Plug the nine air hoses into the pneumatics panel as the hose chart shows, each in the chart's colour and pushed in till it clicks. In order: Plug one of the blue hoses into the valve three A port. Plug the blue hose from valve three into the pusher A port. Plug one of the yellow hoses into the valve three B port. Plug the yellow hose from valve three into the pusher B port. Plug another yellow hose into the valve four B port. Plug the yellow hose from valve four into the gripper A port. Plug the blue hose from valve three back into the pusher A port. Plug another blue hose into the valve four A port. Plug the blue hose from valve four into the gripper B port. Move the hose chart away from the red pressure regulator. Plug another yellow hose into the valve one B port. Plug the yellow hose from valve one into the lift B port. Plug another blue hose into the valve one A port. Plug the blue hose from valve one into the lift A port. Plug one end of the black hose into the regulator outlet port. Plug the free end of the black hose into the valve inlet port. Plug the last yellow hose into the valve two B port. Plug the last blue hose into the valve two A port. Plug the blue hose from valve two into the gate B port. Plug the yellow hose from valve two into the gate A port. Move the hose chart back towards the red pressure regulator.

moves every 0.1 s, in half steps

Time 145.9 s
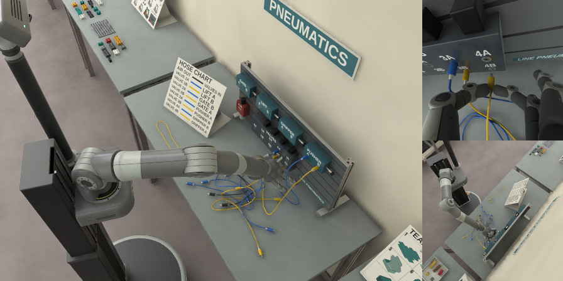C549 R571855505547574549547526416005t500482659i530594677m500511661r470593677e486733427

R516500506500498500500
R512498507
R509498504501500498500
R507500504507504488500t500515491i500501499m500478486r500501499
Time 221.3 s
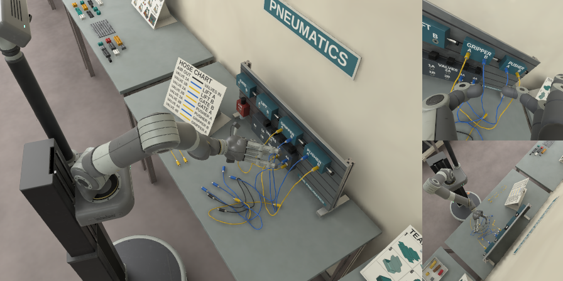C549 R543793488589537526541460418034t500470658i530623658m500528660r470622659e456687418

R438456404521518518500i500502498
R452460409519518518500e388434477
R465466412516516517500e391442491
R477470413515516519500e394448511
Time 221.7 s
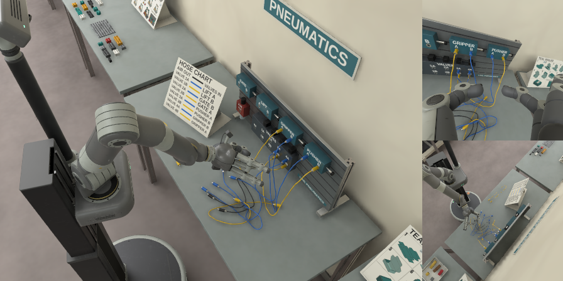C549 R532784467587545521533478408034t500470658i530623659m500528660r470622659e432672413

R483472412513516521500e396450537
R487472411511516522500e404456556
R490476424509516520500e428470550
R493482438508512517500e449484535
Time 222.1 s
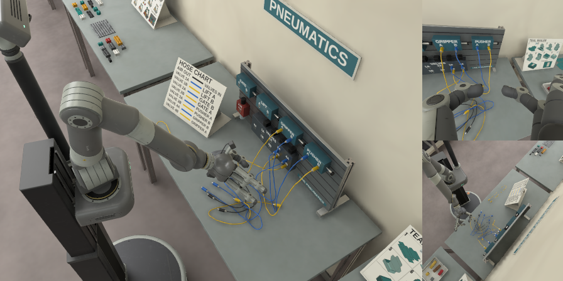C549 R528779449581557515524491403034t500470658i530623659m500528660r470622659e412663422

R495486446508510515500e464490521
R496486450507508513500e471494507
R496488458506508509500e477498491
R497492470504506507500e484500483
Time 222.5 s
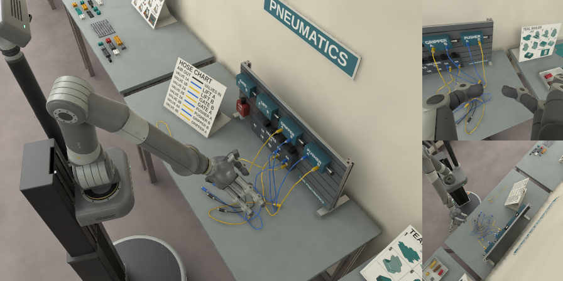C549 R527776438577563513518499402034t500470658i530623659m500528660r470622659e405662424

R499496486
hold
hold
hold
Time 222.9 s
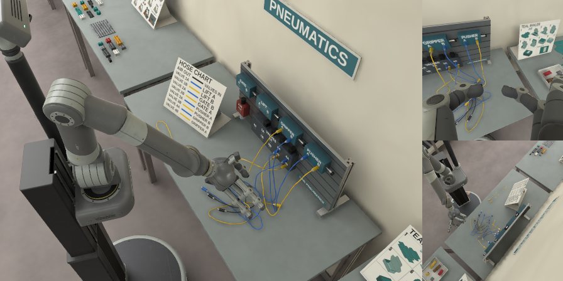C549 R527776436575564513517500401034t500470658i530623659m500528660r470622659e404662422

B500500501
B500500505
B500500512
B500500520
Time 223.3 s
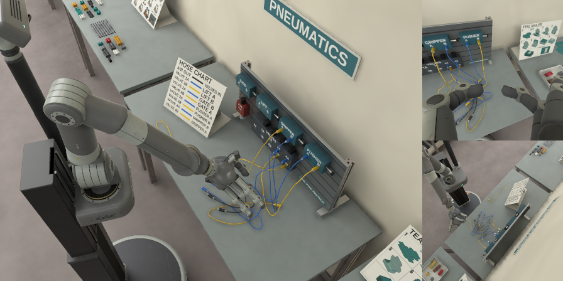C549 R527776438575564514519500402034t500470658i530623659m500528660r470622659e405662423

R500498502 B500500527
B500500534
B500500540
R499500502 B500500546
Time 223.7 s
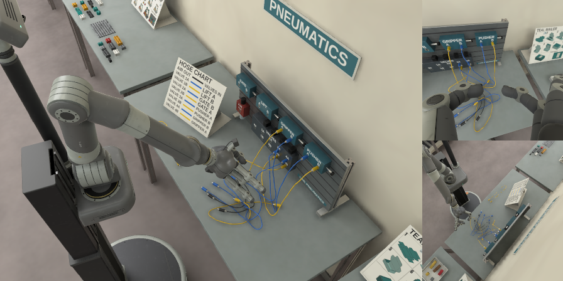C549 R526775453573564522529500404034t500470658i530623659m500528660r470622659e406662425

B500500552
B500500557
B500500562
B500500567
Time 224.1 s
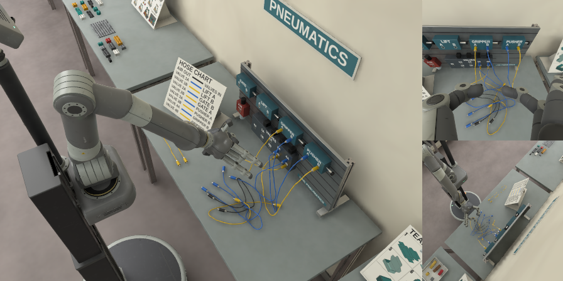C549 R520776479568564534545500411034t500470658i530623659m500528660r470622659e407661431

R500500502 B500500571
B500500574
B500500577
B500500579
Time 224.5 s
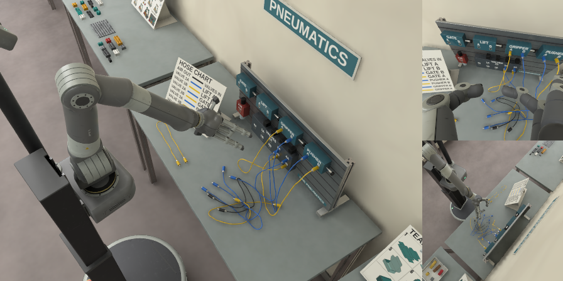C549 R507776511559564549564500423034t500470658i530623659m500528660r470622659e407661438

B500500581
R500500500500498500500 B500500582
B500500582
B500500582
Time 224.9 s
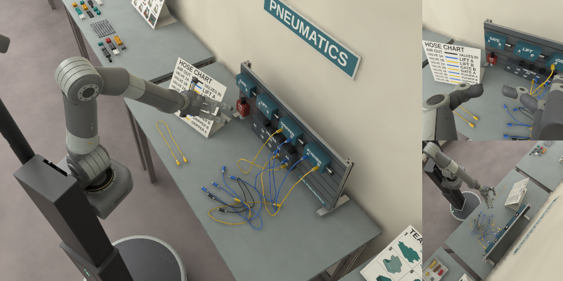C549 R484776541544564562582500442034t500470658i530623659m500528660r470622659e406662445

B500500581
B500500579
B500500577
R500500498 B500500575
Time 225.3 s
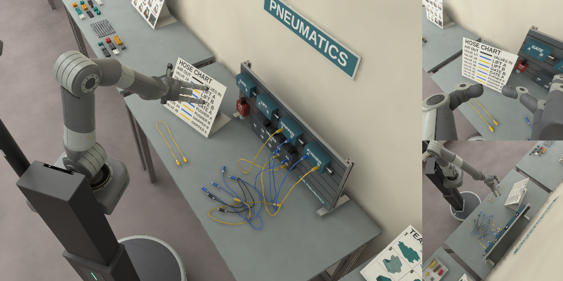C549 R455776563528564571593500464034t500470658i530623659m500528660r470622659e403662451

B500500571
B500500567
B500500562
B500500557
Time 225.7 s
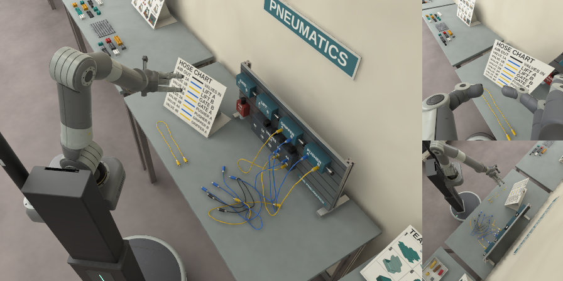C549 R426776577512564576599500484034t500470658i530623659m500528660r470622659e399662456

R502500500 B500500552
B500500547
B500500540
B500500533
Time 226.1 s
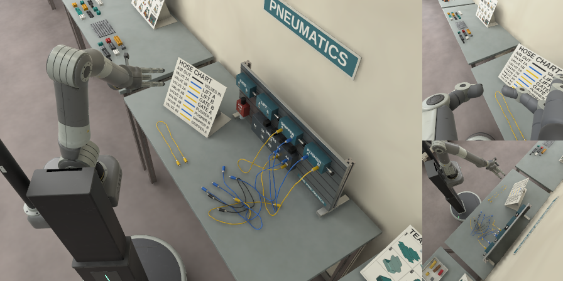C549 R405776582501564577600500499034t500470658i530623659m500528660r470622659e396662459

R502500500 B500500527
B500500520
B500500513
R502500500500502500500 B500500506
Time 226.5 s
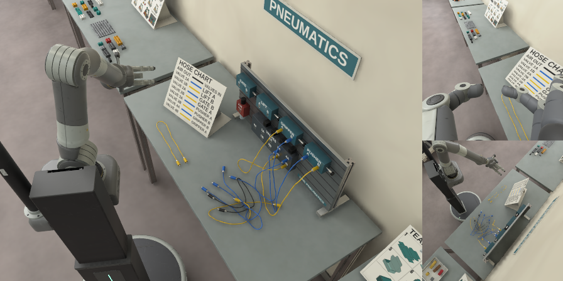C549 R396776584496564576600500505034t500470658i530623659m500528660r470622659e395662460

B504500501
B513500499
B524500499
B535500500
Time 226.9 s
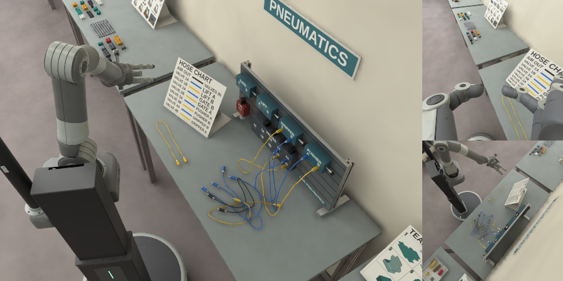C549 R395775588496564577600500505034t500470658i530623659m500528660r470622659e393661466

B544500500
B551500500
B557500500
B562500499
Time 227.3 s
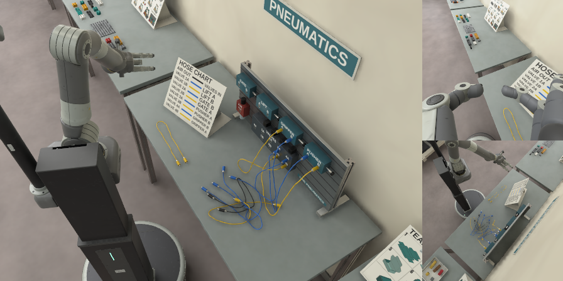C549 R393775611496564577600500505034t500470658i530623659m500528660r470622659e391661488

B565500499
B565500500
B564500500
B561500500
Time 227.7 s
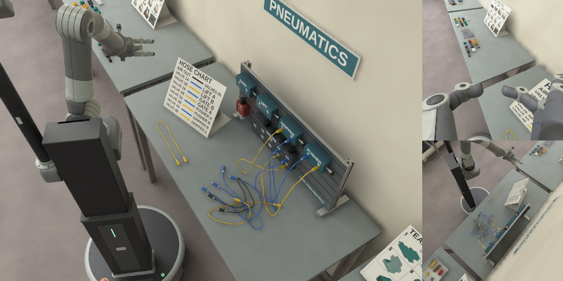C549 R389776640497564576600500505034t500470658i530623659m500528660r470622659e388661517

B556500500
B549500500
B542500500
B533500500
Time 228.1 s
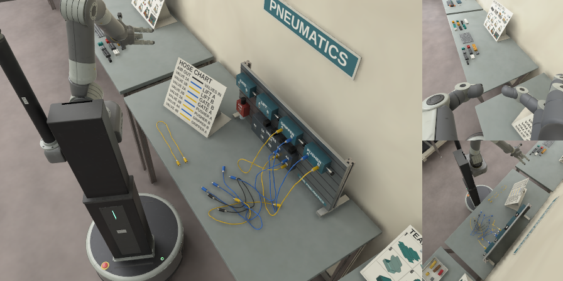C549 R387776662497564576600500505034t500470658i530623659m500528660r470622659e385661539

B522500500
B511500500
B502500496
B499500486
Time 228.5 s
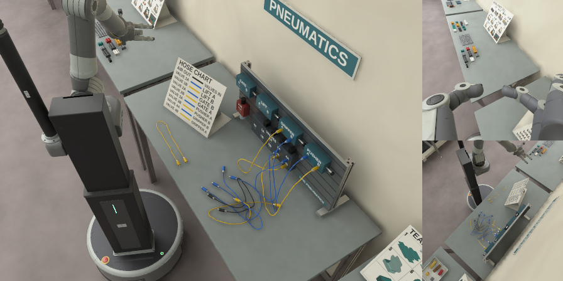C549 R387776668497565576600500504034t500470658i530623659m500528660r470622659e385661545

B499500472
R503500503 B500500459
B500500449
B500500440
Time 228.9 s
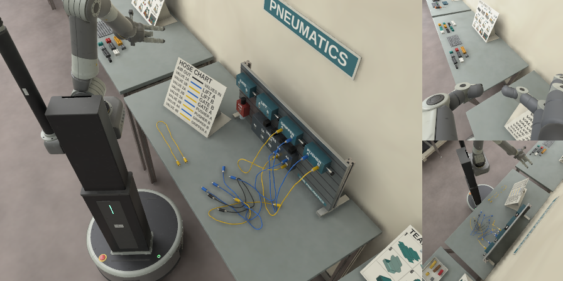C549 R404776665506564576600500492034t500470658i530623659m500528660r470622659e387661543

R501500498 B500500432
B500500428
B500500427
B500500428
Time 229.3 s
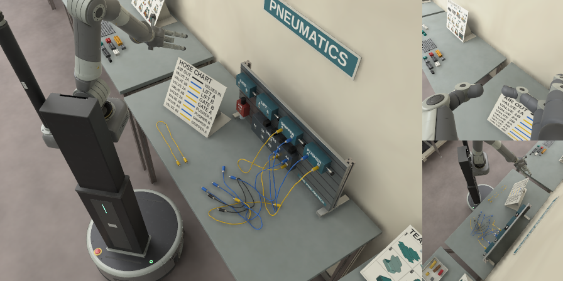C549 R435776653522564573596500471034t500470658i530623659m500528660r470622659e392662538

B500500432
B500500439
B500500447
B500500458
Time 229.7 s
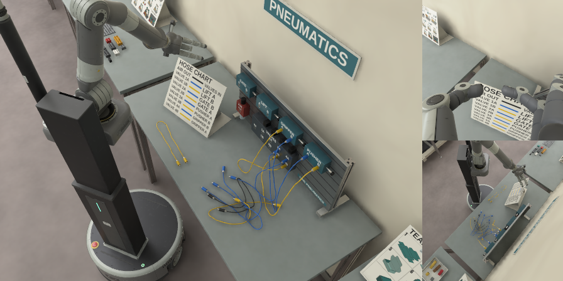C549 R459776638536564568589500453034t500470658i530623659m500528660r470622659e395662533

B500500470
R498500500 B500500484
R497500503
hold
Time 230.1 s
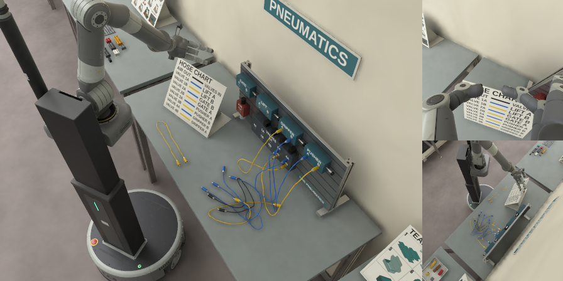C549 R466776633540564566586500448034t500470658i530623659m500528660r470622659e396662531

hold
hold
hold
Rt500498503i500501499m500502502r500502498
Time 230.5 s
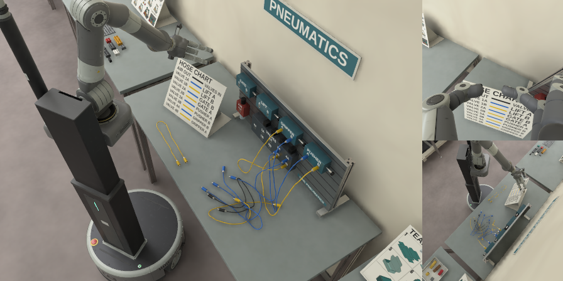C549 R466776633540564566586500448034t500470658i530623659m500528660r470622659e396662532

Rt500487513i500494505m500514512r500495504
Rt500468520i500486511m500536519r500483512
Rt500449517i500478515m500553516r500475516
Rt500454508i500480512m500547506r500480511
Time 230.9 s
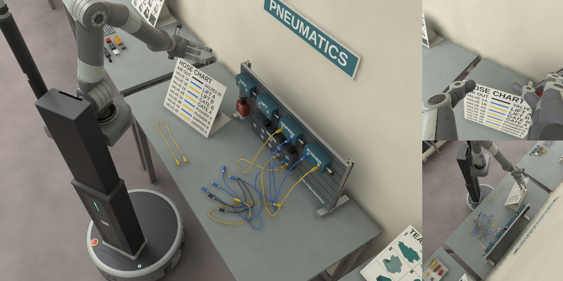C549 R465776633540564566586500448094t500443677i530609669m500561679r470604673e396662532

Ri500487507r500491504
Rt500481497m500512498r500500499
Rr500504497
Rt500495498r500506496
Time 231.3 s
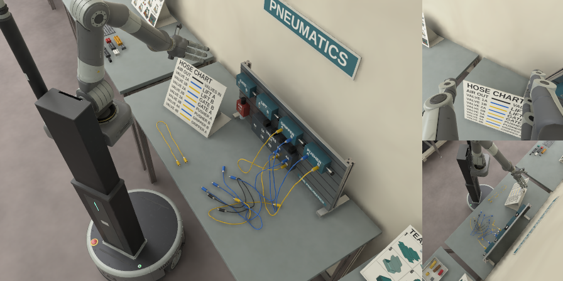C549 R465776633540564566586500448152t500410677i530591680m500590678r470589681e396662532

R502500501501502504500t500506499i500493498m500492500r500494497
R503502505505508511500t500512499i500488498m500488500r500490497
R507504511513516520500m500489500
R510506516520524530500t500509499i500495497m500490499r500496497
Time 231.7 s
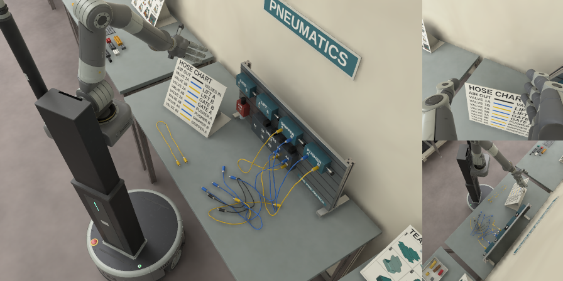C549 R466776634538564566582510443138t500418676i530578679m500579679r470578679e399662530

R517506519521528538500t500507500i500492499m500490500r500491499
R531506517516528543500t500507500i500489500m500489500r500489500
R544504510503522538500t500507500i500489500m500489500r500489500
R551500498482510529500t500507500i500489500m500489500r500489500
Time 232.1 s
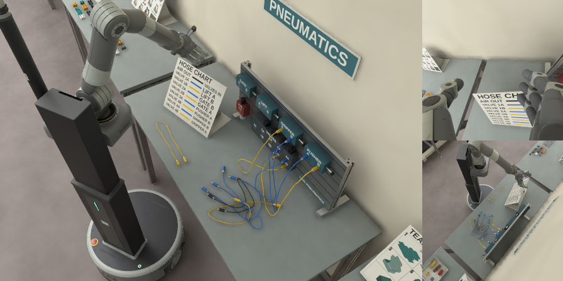C549 R471777637533567567563537432120t500425676i530570678m500568678r470569678e413667526

R550498492468502520500t500507500i500489500m500489500r500489500
R537502493464508515500t500507500i500489500m500489500r500488500e511502545
R522508497467518510500t500508500i500488500m500489500r500488500e494496561
R514510499468522505500t500509500i500488500m500489500r500488500e494498563
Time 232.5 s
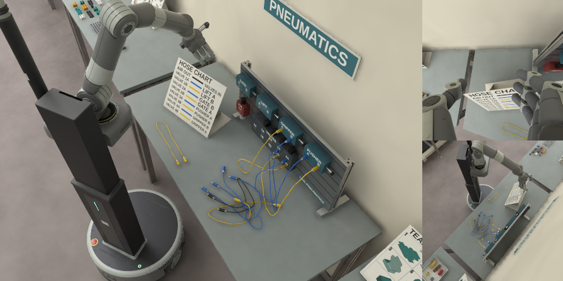C549 R481779636526585545551528419097t500433676i530555678m500554678r470555678e417669533

R508512498468528505500t500510500i500488500m500488500r500488500e506504558
R506516499470534505500t500510500i500488500m500488500r500488500e512510561
R506520501468538505500t500511500i500488500m500488500r500488500e516516568
R503522503466544506500t500510500i500488500m500488500r500488500e525526578
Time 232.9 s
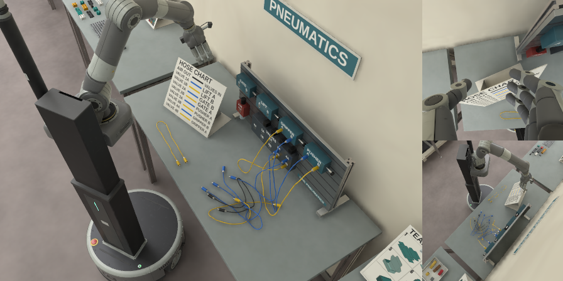C549 R483783634528594518528510405073t500444676i530541678m500540678r470541678e421672546

R499524506467548510500t500510500i500489500m500494500r500494500
R499526506468550512500t500511500i500494500m500494500r500495500
R499530504469554516500t500512500i500496500r500496500
R499530504469556518500t500512500
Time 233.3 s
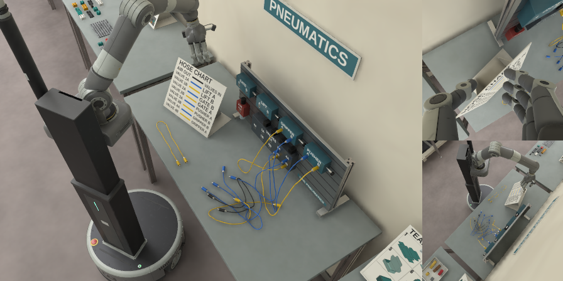C549 R483789635518597486490487401053t500456677i530532678m500532678r470533678e429682564

R499530504472556521500t500505500r500499500
R499532504475556523500t500511497i500494498m500494498r500493498e547586569
R500532500477556526500t500506499i500500499m500499500r500499500
R503532497482556527500t500512497i500495499m500495499r500495499
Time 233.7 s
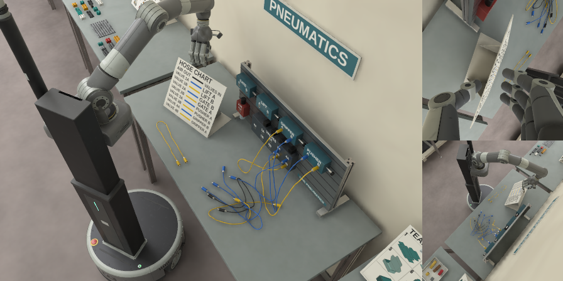C549 R482795635489593465454464419039t500466675i530528677m500528677r470528677e439700580

R502528500486550526500t500501501i500503501m500503501r500503501
R500520500490538519500m500502500
R500514498495524512500
R500506498497510507500
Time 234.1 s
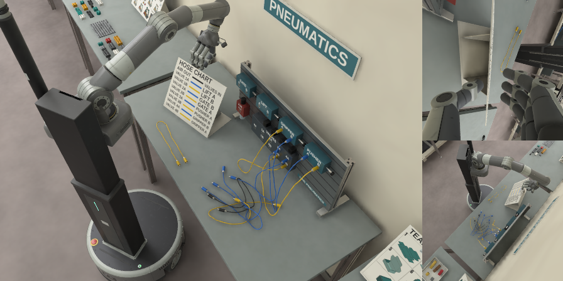C549 R481800635465587464439450438039t500468676i530530678m500530678r470530678e445714585

R501502498
R501500498500500500500
hold
R504502499
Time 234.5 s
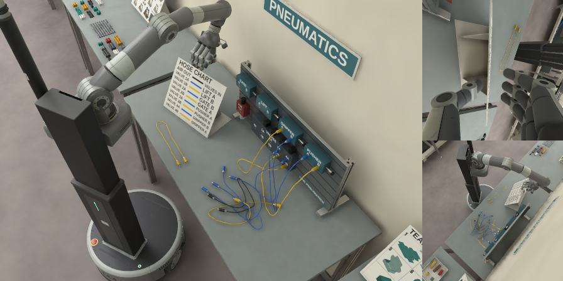C549 R482800635464586465439450439039t500467676i530530678m500530678r470531678e446715585

R513510503500502498500
R517522504
R507534496
R493540487
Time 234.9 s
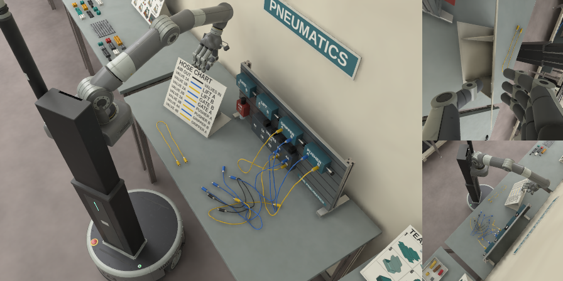C549 R484805635464586465438450440040t500467676i530530678m500530678r470531678e447718587

R484540483500500500500e510496483
R484538485
R487534487
R489524490
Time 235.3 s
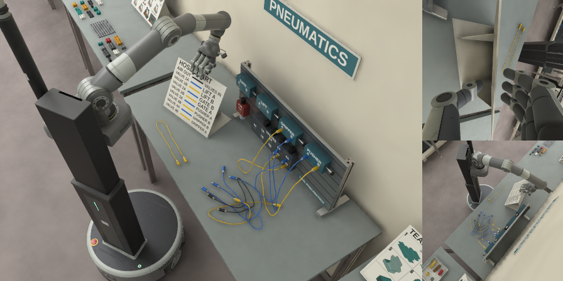C549 R481813631464586464438449440040t500467676i530530678m500530678r470531678e448718584

R495510495
R500502498
R500500500
Rt500506500i500495500m500495500r500495500
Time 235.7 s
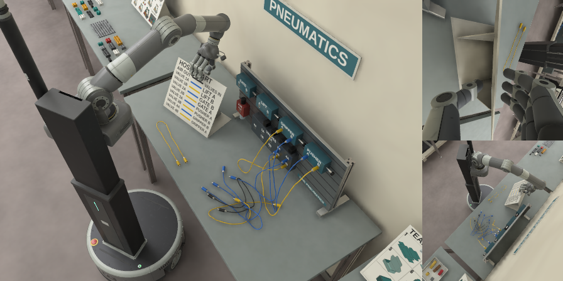C549 R480815631464586465438450440039t500467676i530530678m500530678r470531678e449717583

Rm500490500
Ri500495500m500496500r500495500
Rt500506500i500495500m500495500r500495500
Rt500505500i500495500m500497500r500495500
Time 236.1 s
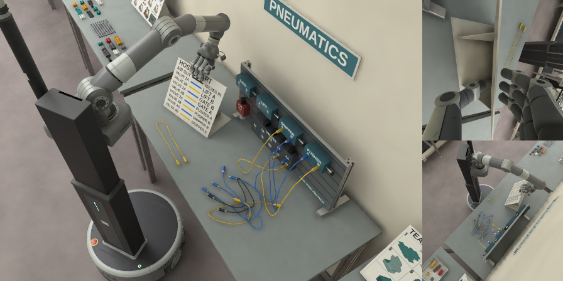C549 R480815631464586465438450440026t500474676i530524678m500523678r470524678e449717583

Rt500502500i500499500m500499500r500499500
Rt500511496i500495498m500494498r500494498
Rt500502500i500499500m500499500r500499500
Rt500509497i500495499m500496499r500495499
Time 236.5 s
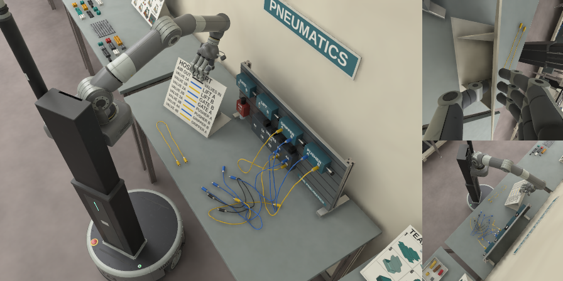C549 R480815631464586465438450440016t500480675i530521677m500520677r470521678e449717583

Rt500501502i500497501m500498501r500497501
Rt500502502i500496501m500497501r500496501
Rt500501502i500497501m500497501r500496501
Rt500504500i500495500m500496500r500495500
